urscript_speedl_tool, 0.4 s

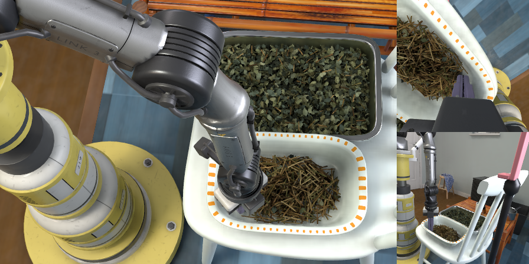R -12 1009 249, 0 100 0, -79 0 -62, 1. Camera 1494, -8 93 36, 100 9 0

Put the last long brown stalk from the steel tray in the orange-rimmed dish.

speedl(in_tool([0.000, -0.001, 0.011, 0.00, 0.00, 0.00]), a=5)
rq_move(255)
